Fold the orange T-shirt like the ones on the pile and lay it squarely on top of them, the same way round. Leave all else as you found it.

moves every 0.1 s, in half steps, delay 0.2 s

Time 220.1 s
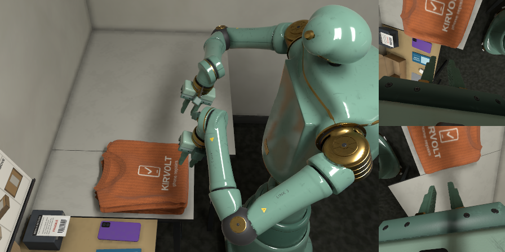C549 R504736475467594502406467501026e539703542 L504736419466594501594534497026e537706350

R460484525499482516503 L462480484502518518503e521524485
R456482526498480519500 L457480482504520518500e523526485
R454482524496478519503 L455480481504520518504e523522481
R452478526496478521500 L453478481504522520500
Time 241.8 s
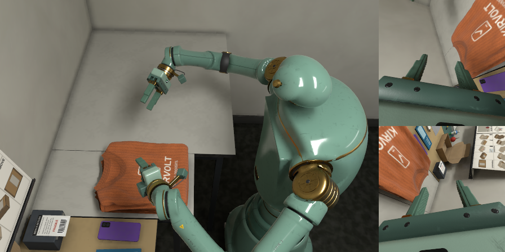C549 R466733481453543423478410462060e547744557 L470734411457542580519591463060e544745330

R500460500e505458495 L500460500e505456505
R500458500e505458495 L500458500e505456505
R500460500e505458495 L500458500e505456505
R500460500e505458495 L500460500e505456505
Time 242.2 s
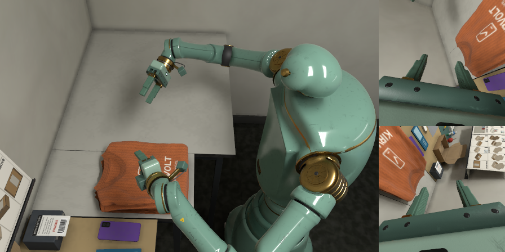C549 R466726481453543423478410462060e548735556 L470726411457542580519591463060e545735331

R500466500e505460495 L500466500e507460505
R500474500e507464496 L500472500e507464505
R500484500e505478497 L500484500e505478503
hold
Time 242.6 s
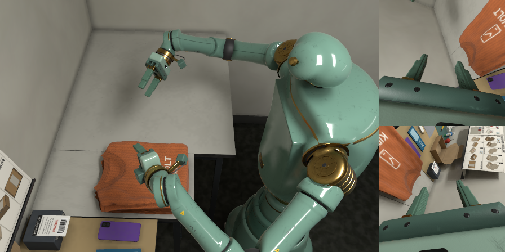C549 R466717481453543423478410462060e549726555 L469718411457542580519591463060e546726332

L500500500
hold
hold
hold
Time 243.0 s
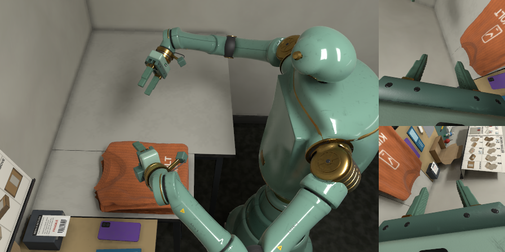C549 R466715481453543423478410462060e549723555 L469715411457542580520591463060e547723333

R510498500503508497505 L508498500495492497506
R516500499507514492500 L515498503491486494500
R524500497509518492500 L521498504488482492500
R526502499512520491504 L524500505488480490503
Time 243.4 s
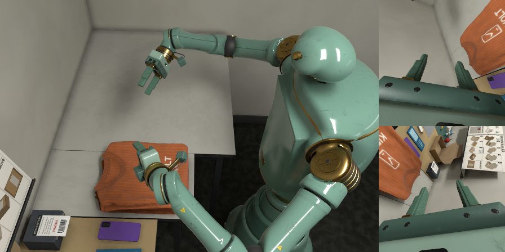C549 R466715481452545425477411462066e550723555 L470715411455543578521590462066e547722332

R526504499514520489500 L523502503485480489500
R526504499514520487504 L523504503485480489505
R528504496514522487500 L523504503485478489500
R528504498514524487505 L525506503485476487504
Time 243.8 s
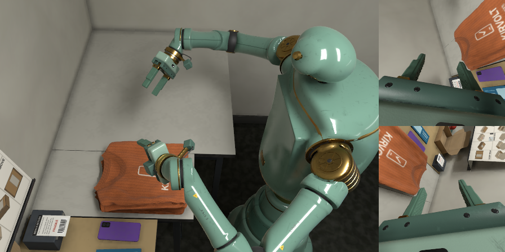C549 R471715481445554436465416459069e551718559 L474715412448554567533584458069e547718330

R528504498513526485500 L527506502486474484500
R528506498513526483505 L527506502486472484505
R528508498512526481500 L527508500486472484500
R530508498510528481505 L527508500488474482505
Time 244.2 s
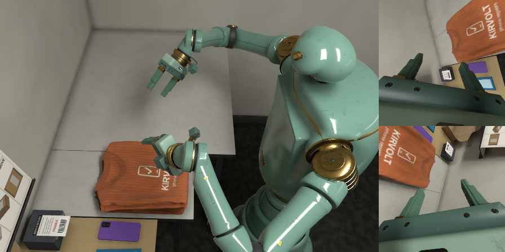C549 R477717480441565453449424459078e549713559 L480717413443565551549576457078e544712330

R531508500510528481500 L526510499490474482500
R529510500510528481505 L526510499490472482505
R529510500508526480500 L527510500490472482500
R529510500506526480505 L527510500490474482505
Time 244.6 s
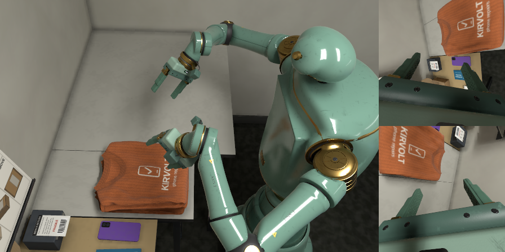C549 R484719480443576471432435465088e543707556 L485719414444576533566565463088e539705333

R527512500506526482500 L525512501492474481500
R526512499506526482504 L524512499494474481505
R525512495504526481500 L524512499494476481500
R525512495502524481504 L522514499496476482504
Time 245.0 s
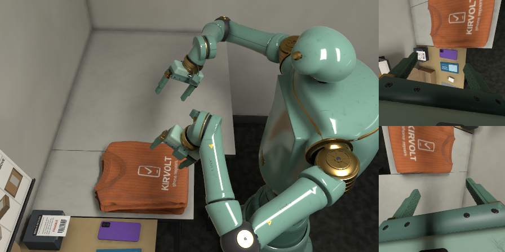C549 R489721480448584484420446475098e539700553 L490721414448584519579555472098e535697338

R526512497503522483500 L521514502497478484500
R524512499501520485504 L523512501497480486503
R522512499501518485500 L520510500499482486500
R520510500499516488500 L518508500499484488500
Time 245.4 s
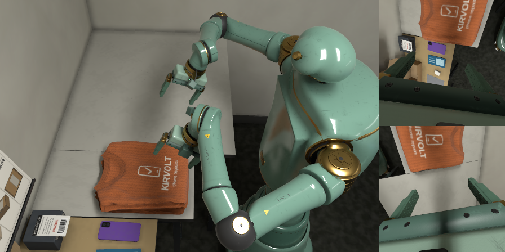C549 R495724480459591497409459491106e535694549 L495724414459591506590542488107e532691342

R512504499501510494500 L510506500498490492500
L504502501500496498500
R500500500
L502498500
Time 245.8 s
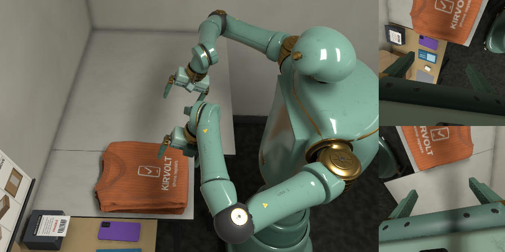C549 R499726480466594501406466502110e534690548 L498726414466594501594534498110e531687344

hold
hold
hold
hold
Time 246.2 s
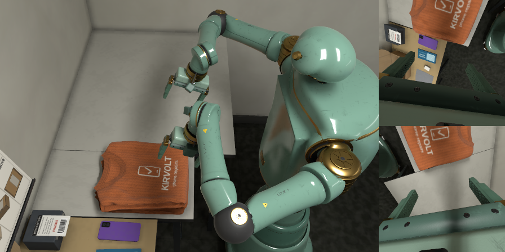C549 R499727480467594501406467502110e534690548 L498726414466594501594534498110e531687344

hold
hold
hold
hold
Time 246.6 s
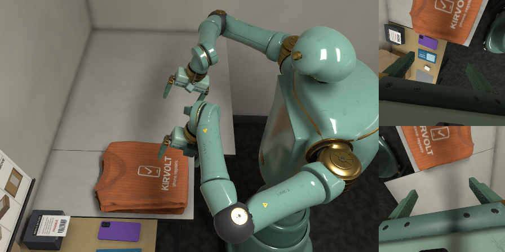C549 R499727480467594501406467502110e534690548 L498726414466594501594534498110e531687344

hold
hold
hold
hold
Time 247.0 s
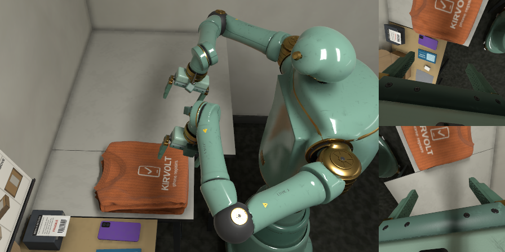C549 R499727480467594501406467502110e534690548 L498726414466594501594534498110e531687344

done
